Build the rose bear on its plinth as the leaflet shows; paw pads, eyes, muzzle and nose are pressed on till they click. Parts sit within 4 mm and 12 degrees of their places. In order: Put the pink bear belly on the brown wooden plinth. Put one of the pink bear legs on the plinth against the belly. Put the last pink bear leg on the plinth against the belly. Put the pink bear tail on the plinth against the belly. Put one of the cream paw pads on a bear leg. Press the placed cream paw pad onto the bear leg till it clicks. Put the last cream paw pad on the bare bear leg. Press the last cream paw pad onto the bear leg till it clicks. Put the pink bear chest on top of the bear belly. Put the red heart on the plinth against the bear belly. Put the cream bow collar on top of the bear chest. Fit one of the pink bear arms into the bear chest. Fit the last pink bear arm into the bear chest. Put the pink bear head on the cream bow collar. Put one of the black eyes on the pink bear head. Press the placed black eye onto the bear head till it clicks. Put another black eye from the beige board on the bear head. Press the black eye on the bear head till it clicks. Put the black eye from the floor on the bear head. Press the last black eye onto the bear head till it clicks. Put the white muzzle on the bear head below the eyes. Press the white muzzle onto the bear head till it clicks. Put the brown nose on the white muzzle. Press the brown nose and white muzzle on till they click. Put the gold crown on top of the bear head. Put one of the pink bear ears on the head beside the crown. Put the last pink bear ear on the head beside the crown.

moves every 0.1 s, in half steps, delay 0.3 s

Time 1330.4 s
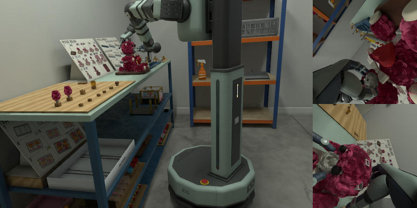C516 R442516685485597519420499440061t512490603i513589604m506537563r492534555e534460663 L463521671404499529471500404044t512490605i520433605m505433606r492466553e470463595

L519488473503498493500
L507478459503496487500
L495466440505494478500
L486462425506494472500e460460447
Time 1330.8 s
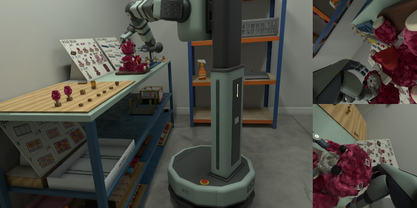C516 R442516685485597519420499440061t512490603i513589604m506537563r492534555e534460663 L467521669404500529471501404044t512489605i520433605m505433606r492466555e471463596

L480468418506494470500e458460438
L471480416502496471500e453466424
L461494416498498472500e449478409
L459502423496498472500e450492401
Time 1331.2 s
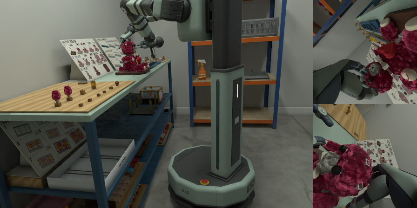C516 R442516685485597519420499440061t512490603i513589604m506537563r492534555e534460663 L467515657404514526475509403044t512489605i520433605m505433606r492466555e465456588

L465506432495498477500e453508400
L468508439495498479500e452538382
L472510445496500480500e453582351
L470510445496500482500e472592344
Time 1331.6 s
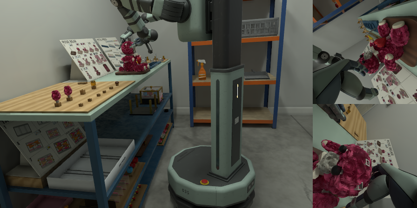C516 R442516685485597519420499440061t512490603i513589604m506537563r492534555e534460663 L459514639409535523480513403044t512489605i520433605m505433606r492466555e455449569

L467510444497498484500e494556370
L462510439496498480500e513514391
L458512431494500475500e523498391
L453514424492500471500e535500388
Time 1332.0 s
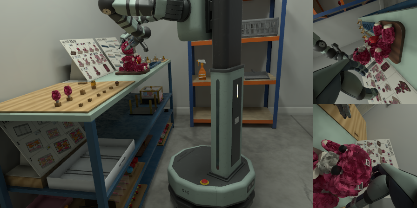C516 R442516685485597519420499440061t512490603i513589604m506537563r492534555e534460663 L453516627416549522482513402044t512489605i520433605m505433606r492466555e447462539

L452514420492498471500
L450512421494498471500
L450514423494498471500
L453514424492500471500
